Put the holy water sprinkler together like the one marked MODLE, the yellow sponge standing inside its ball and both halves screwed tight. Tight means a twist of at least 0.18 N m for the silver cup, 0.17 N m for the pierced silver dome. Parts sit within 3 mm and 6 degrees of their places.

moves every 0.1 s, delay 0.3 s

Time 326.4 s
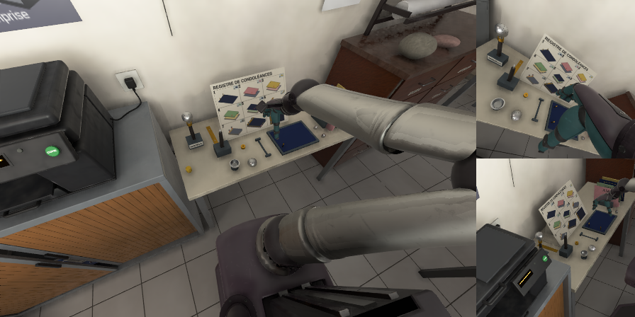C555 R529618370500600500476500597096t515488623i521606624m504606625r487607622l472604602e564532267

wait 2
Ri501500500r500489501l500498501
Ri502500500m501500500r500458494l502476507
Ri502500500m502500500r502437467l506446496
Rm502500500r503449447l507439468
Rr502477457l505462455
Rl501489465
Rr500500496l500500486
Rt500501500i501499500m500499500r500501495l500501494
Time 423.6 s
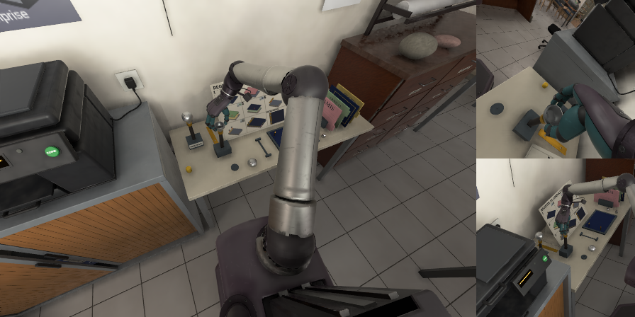C555 R477641393500600500415500447040t515517624i524572626m506573625r490540559l479540554e535558337

hold
Rt500517497r500501499l500501499
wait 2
R500499499500509500500r499501499
R500499499500518500500
R500499499500525500500
R501499499500527500500
R501499499500527500500
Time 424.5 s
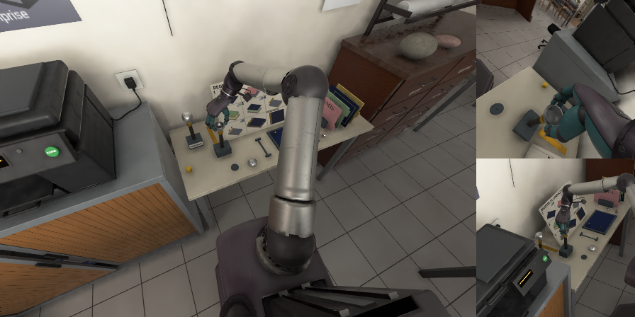C555 R477641393500600500413500451041t515517624i524572626m506573625r490542556l478542551e536556336

R501499499500527500500
R500499500501527500500
R500499500501527500500
R500499499500527500500
R501499499500527500500
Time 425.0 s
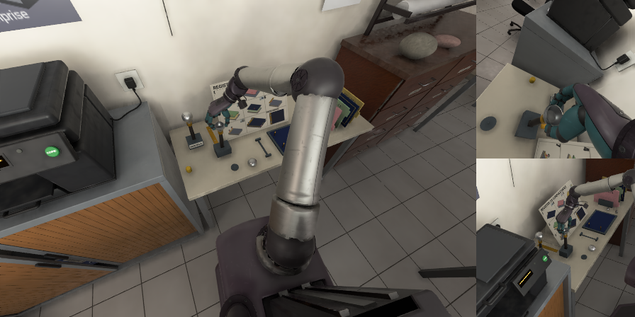C555 R477641393500600500400500490040t515517624i524572626m506573625r489542556l478542551e538548328

R501499499500527500500
R501499499501527500500
R501499499501527500500t502517497r500501500
R500499499500527500500t502518497i498492498
R500498500500527500500t502521496i498491498m500489497
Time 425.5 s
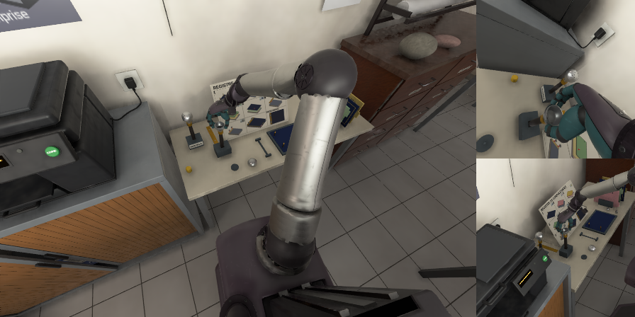C555 R477641393500600500405500531040t515517624i524572626m506573625r489542556l478542551e536541320

R500498500500527500500t502523495i498490497m500488496
R501499500500527500500t502524495m500487496
R501499499500527500500t502522496i499491498m500488497
R501499500500527499500t502524495i499490498m500488496
R500499500500527499500
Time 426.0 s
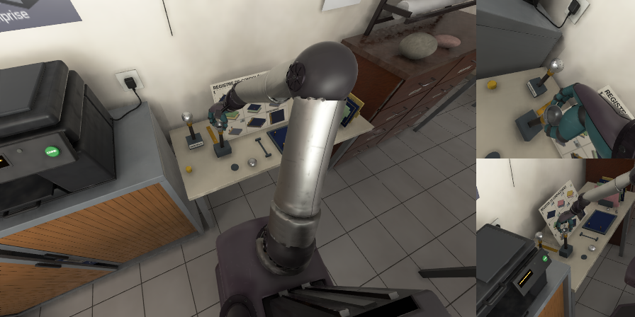C555 R477641394499600500426500567040t515517624i523572625m507573625r490543556l478542551e528536312

R500499500500527499500m499487496
R500499499500527500500
R501499500500527500500
R501499500500527500500
R501499500500527499500
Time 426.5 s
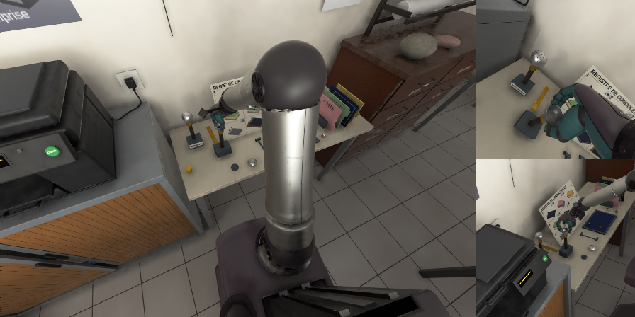C555 R477641394500600499460500592040t515517624i524572625m506573625r490543556l478542551e510534304

R501499499500528499500e438520474
R501499499500528499500
R501498499500528499500
R502498500500527499500
R502498500500526499500
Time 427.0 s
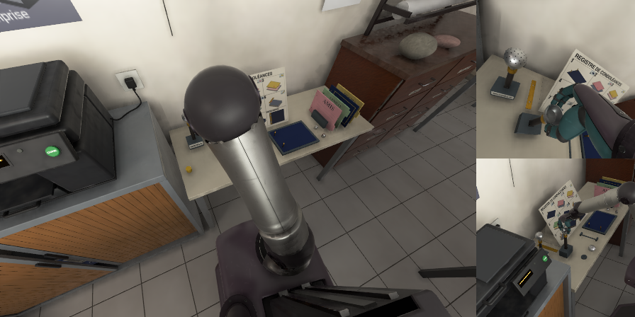C555 R477641394499600500501500600040t515517624i524572625m506573625r490543556l478542551e485540293

R501498500500521500500
R501498499500515500500
R501498499500511500500
R502498499500510500500
R501499499500497500500
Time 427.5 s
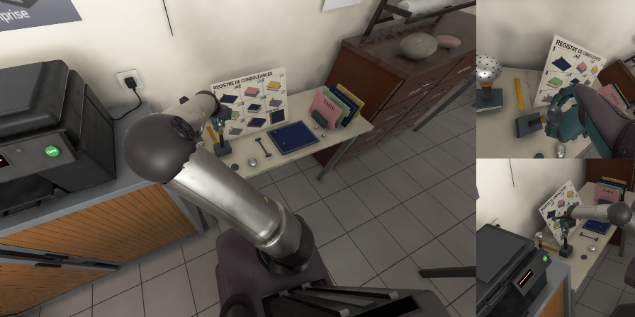C555 R478641394500600500537500593040t514517624i524572625m506573625r490543556l478542551e469551287

hold
Rt505523495i498489498
hold
hold
R501499499500502500500t502528493i498487497m500485495
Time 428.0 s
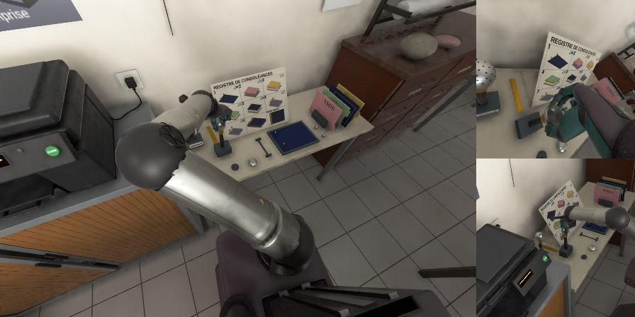C555 R478641394500600500540500592040t515517624i524572625m506573625r490543556l478542551e469551287

R501499499500504500500t503532491i498485496m500483494
R501499499500505500500t503533491
R501499498500504501500i498484496
R501499499500504501500
R501499499500504500500
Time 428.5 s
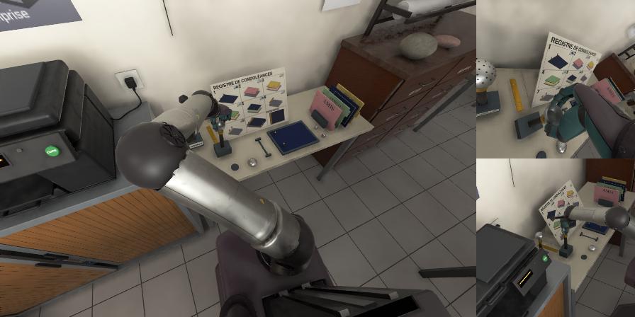C555 R478641394500600500542500591039t515518624i523572625m506573625r490543556l478542551e467552287

hold
R501499499500502500500
hold
Rt506533490i498485496m499482494
hold
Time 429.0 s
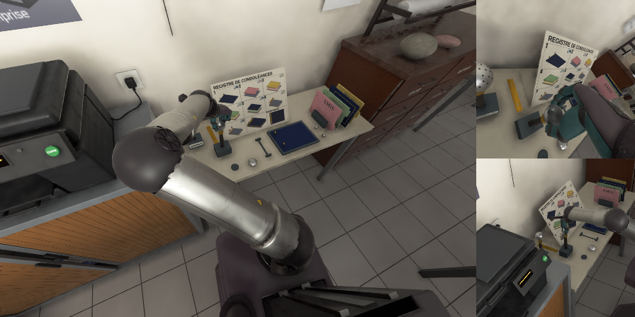C555 R478641394500600500546500589039t513518624i524571625m507573625r490543556l478542551e466553287

hold
R501498499500502500500
hold
R501498499500503500500
R501498499500503500500
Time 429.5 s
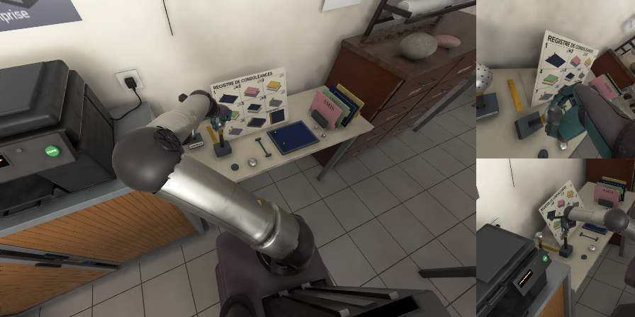C555 R478641394500600500547500589039t514518624i524571625m506573625r490543556l478542551e466553287

R501499499500503501500
R501499499500503501500
hold
hold
hold
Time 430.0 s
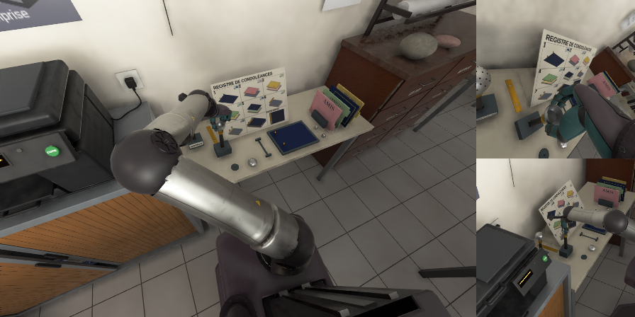C555 R478641394499600501550500587039t514518624i524571625m506573625r490543556l478542551e465555287

R501499499499502500500
R501499499499504500500
R501499500500505500500
R501499500500505500500
R501498499500505500500
R502498499500505500500t507532490
